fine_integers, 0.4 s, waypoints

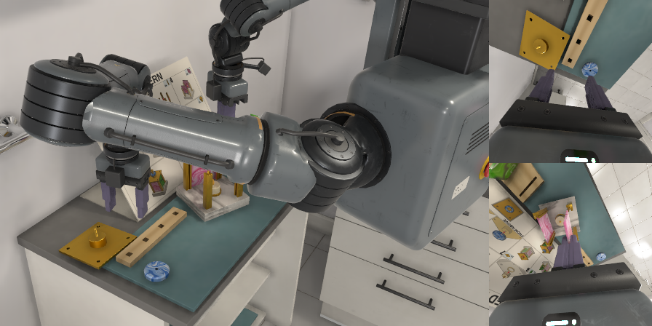R 459 14 247, 0 0 -100, -98 17 0, 3. L 453 296 155, 0 0 -100, -86 -50 0, 60. Camera -307 769 824, 58 -62 -53, -71 -70 6
45948,1395,24688,20169,-24060,50,291,45338,29617,15519,27222,-15635,24,6038

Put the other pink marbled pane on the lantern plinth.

45587,1983,23337,20437,-23814,75,0,45327,29551,15496,27222,-15627,32,6038
